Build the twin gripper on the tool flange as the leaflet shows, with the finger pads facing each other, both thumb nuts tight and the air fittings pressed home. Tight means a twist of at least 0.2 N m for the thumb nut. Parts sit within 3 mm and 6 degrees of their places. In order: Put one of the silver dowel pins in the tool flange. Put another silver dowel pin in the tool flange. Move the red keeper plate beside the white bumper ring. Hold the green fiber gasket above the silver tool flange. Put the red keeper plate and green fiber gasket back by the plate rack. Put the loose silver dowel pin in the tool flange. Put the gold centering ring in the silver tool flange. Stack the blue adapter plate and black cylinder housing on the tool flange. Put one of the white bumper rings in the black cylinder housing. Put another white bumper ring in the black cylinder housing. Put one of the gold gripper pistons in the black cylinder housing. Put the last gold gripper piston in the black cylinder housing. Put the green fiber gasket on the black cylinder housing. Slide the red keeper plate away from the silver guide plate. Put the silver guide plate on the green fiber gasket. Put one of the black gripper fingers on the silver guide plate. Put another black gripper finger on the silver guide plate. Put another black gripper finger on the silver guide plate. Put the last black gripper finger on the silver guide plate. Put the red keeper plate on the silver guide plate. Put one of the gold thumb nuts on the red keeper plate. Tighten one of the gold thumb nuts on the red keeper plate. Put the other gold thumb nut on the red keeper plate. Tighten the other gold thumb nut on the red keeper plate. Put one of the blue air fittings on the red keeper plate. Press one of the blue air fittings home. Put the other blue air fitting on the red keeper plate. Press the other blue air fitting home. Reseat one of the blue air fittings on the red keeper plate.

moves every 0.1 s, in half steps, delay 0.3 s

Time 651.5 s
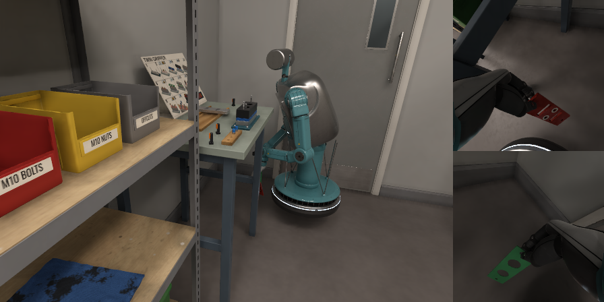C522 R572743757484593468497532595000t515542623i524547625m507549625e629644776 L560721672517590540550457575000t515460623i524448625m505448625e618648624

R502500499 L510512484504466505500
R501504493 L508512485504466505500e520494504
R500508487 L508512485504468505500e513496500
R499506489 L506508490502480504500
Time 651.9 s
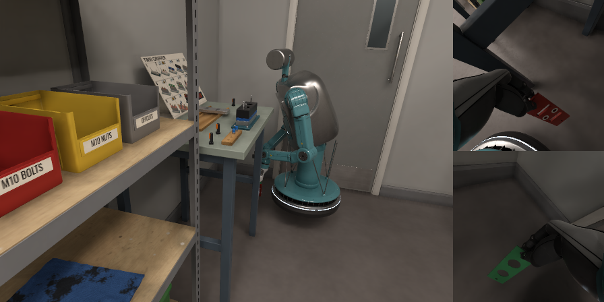C522 R572743757484593468497532595000t515542623i524547625m507549625e629644776 L561724669503589544533457584000t515460623i524448625m505448625e620648623

L503502496501492502500
hold
Rm498484489
R501500497 L500500500
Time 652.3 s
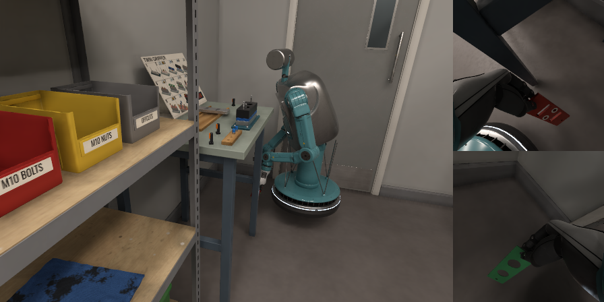C522 R572744755484593468497532595000t515542623i524547625m507549625e629645775 L562726666491588546516455588000t515460623i524448625m505448625e623647623

R501508484 L501504497503494501500
R501516471m499485490 L504508494504488503500
R500518462 L507516492501490502500i495521489
R501518462 L508528494e496500500
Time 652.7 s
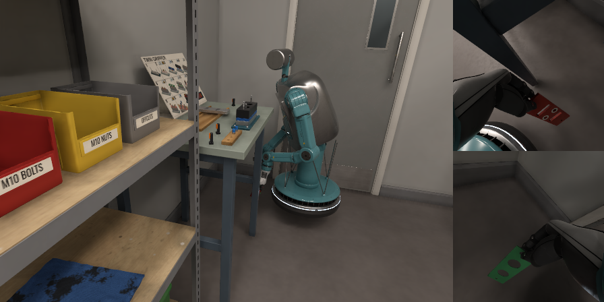C522 R572744755484593468497532595000t515542623i524547625m506549624e629645774 L562726666490588546515455588000t515460623i524448625m505448625e623647623

R501518462 L514546493
R502518463e483510473 L517558490
R502518463 L519562489
R501518464 L520564490
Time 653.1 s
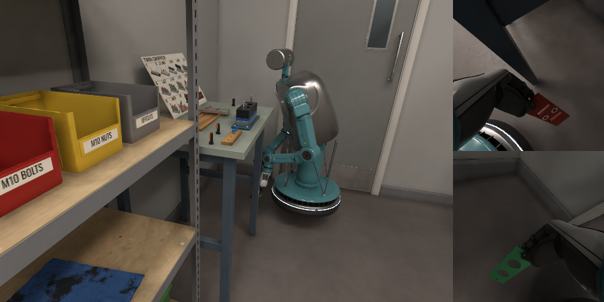C522 R573748747484593468497532595000t515542623i524547625m505549624e626647766 L563731665486587546510455589000t514460623i523448625m505448625e624647624

R500518462 L520564490
R502520463 L519562489
R501516471 L516550492
R501510479 L513534494e481506507
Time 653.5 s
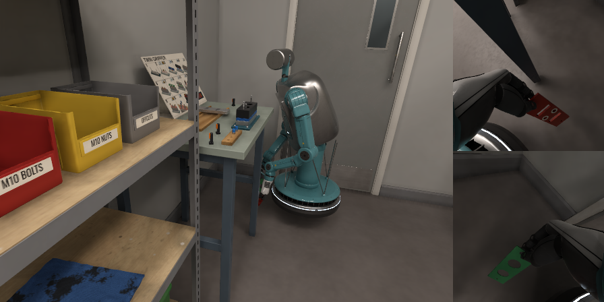C522 R573752739484593468497532595000t515542623i524547625m505549624e622649759 L568746662486587547510455588000t514460623i522448625m505448625e621648628

R499504489 L507516497
hold
R500500500 L500500500
hold
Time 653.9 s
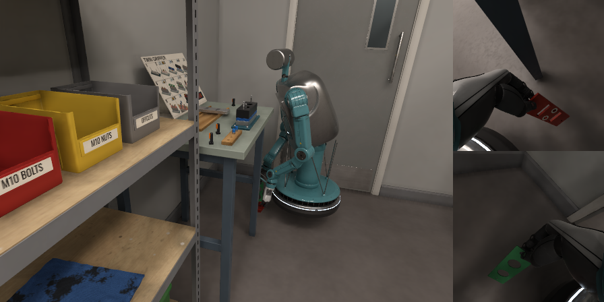C522 R573755733484593468497532595000t515542623i524547625m505549624e620650755 L571755661486587547510454588000t514460623i522448625m505448625e618649630

B499501499
B494505495
B484513486
B473522477
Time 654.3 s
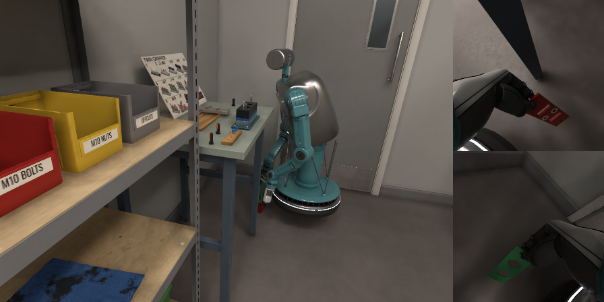C522 R573755733484593468497532595000t515542623i524547625m505549624e620650755 L571756661486588546510455589000t514460623i522448625m505448625e617649630

B464530469
B458535464
B457537462
B459535464
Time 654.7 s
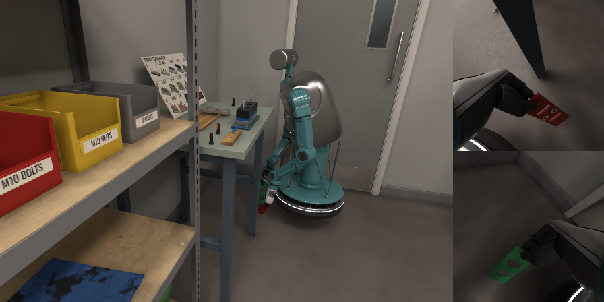C522 R584755729482593469502532595000t515542623i524547625m505549624e634650747 L578756657489588547515455588000t514460623i522448625m505448625e624649622

B463531468
B471524475
B481515483
B493506493
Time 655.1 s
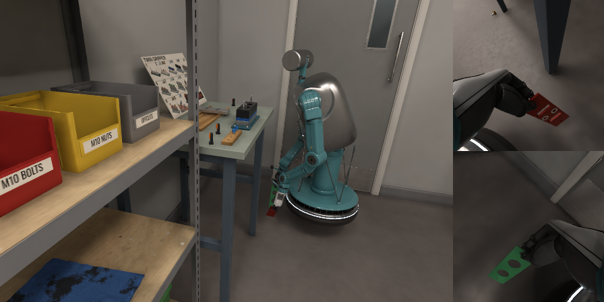C522 R604755721479593471512532594000t515542623i524547625m505549624e653650735 L590756650494588548523455586000t514460623i522448625m505448625e631649612

B500503499
B501506500
R500500500 B499512499
B498517498
